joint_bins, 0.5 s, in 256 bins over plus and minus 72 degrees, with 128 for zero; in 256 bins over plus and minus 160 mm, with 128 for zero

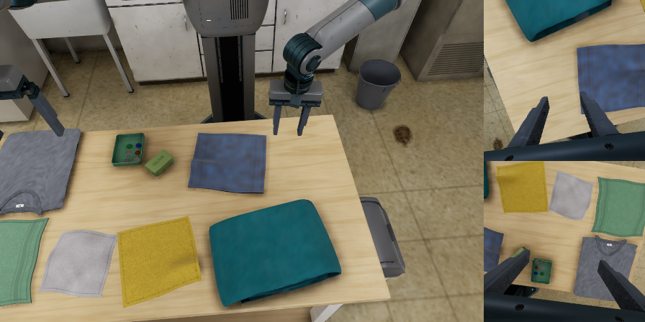R joints 118 45 -106 60 -75 104 -166, 689 -474 363, 0 1 -100, 0 -100 -1, 128. L joints 117 30 -119 103 -68 70 -123, 598 144 197, -1 -4 -100, -10 -99 4, 58. Torso joints 727. Camera 1202 -15 917, -58 2 -82, 7 100 -2

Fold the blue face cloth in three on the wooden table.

128 128 128 128 128 128 127 255 113 116 123 131 112 112 142 94 127
